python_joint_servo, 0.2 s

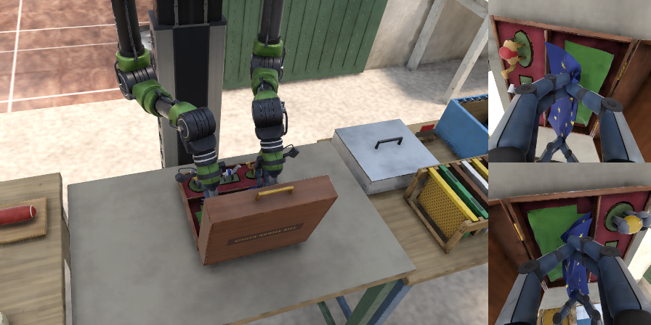R joints -18 0 109 -4 -73 -160, 487 -74 108, -9 14 -99, -100 -2 9, 0, tips 0 -3 143, 12 5 146, -12 6 146. L joints -21 1 108 -14 -77 -157, 484 86 109, -10 0 -100, 99 5 -10, 0, tips 0 3 141, 12 -8 145, -12 -8 145. Torso joints 716. Base. Camera 1184 -293 985, -65 28 -71, 32 94 9
right.servo_j([-0.314, -0.005, 1.896, -0.067, -1.270, -2.791])
right.gripper.move(0.000)
right.move_thumb(0.000, -0.003, 0.143)
right.move_index(0.012, 0.005, 0.146)
right.move_middle(-0.012, 0.006, 0.146)
left.servo_j([-0.372, 0.013, 1.885, -0.244, -1.344, -2.736])
left.gripper.move(0.000)
left.move_thumb(0.000, 0.003, 0.141)
left.move_index(0.012, -0.008, 0.145)
left.move_middle(-0.012, -0.008, 0.145)
torso.move(0.716)
base.move(0.000, 0.000, 0.000)

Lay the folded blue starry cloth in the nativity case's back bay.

right.servo_j([-0.306, 0.009, 1.836, -0.058, -1.224, -2.804])
right.move_thumb(0.000, 0.002, 0.140)
right.move_index(0.012, 0.000, 0.143)
right.move_middle(-0.012, -0.001, 0.143)
left.servo_j([-0.367, 0.018, 1.831, -0.244, -1.292, -2.727])
left.move_thumb(0.000, -0.010, 0.134)
left.move_index(0.012, 0.004, 0.139)
left.move_middle(-0.012, 0.005, 0.138)
